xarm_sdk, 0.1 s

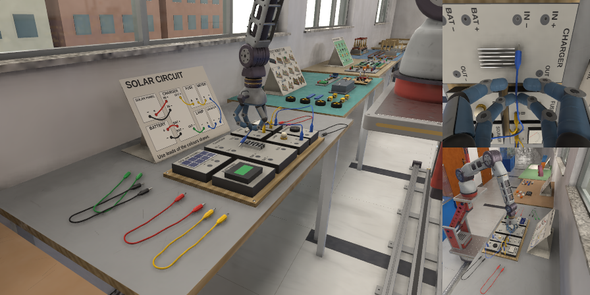R 628 -194 88, 1 0 -100, 100 1 1, 22, tips 18 -20 130, 18 18 128, -18 8 145, -18 -8 145. Base. Camera 128 772 451, 51 -78 -37, -84 -54 -1
arm.set_servo_cartesian([627.8, -193.8, 88.3, 179.6, -0.1, 90.4])
arm.set_gripper_position(148)
arm.move_thumb(18.4, -19.8, 130.5)
arm.move_index(18.4, 18.2, 127.9)
arm.move_middle(-18.4, 8.3, 145.2)
arm.move_ring(-18.4, -8.3, 144.8)
base.move(0.0, 0.0, 0.0)

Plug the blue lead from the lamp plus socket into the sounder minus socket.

arm.set_servo_cartesian([628.1, -192.4, 106.4, 179.6, -0.1, 90.4])
arm.set_gripper_position(149)
arm.move_thumb(18.4, -20.5, 130.3)
arm.move_index(18.4, 17.4, 127.9)
arm.move_middle(-18.4, 0.9, 141.8)
arm.move_ring(-18.4, -1.1, 141.5)
